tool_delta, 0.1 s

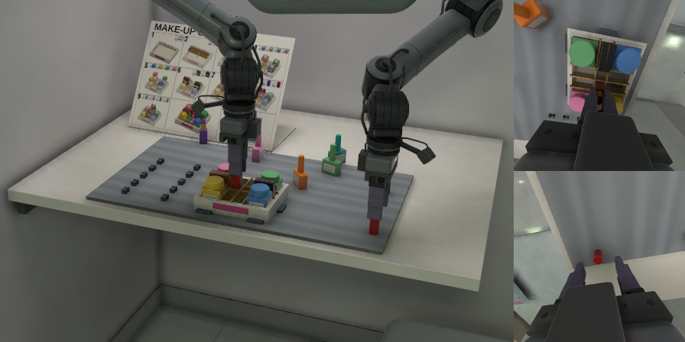R 265 698 1431, 0 100 0, 32 0 95, 56. L -22 676 1559, 0 100 0, -34 0 -94, 13. Base. Camera 767, 1 40 92, 100 -3 0

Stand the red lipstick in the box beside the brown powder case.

R500500500 L500500505500500500496 B500500500
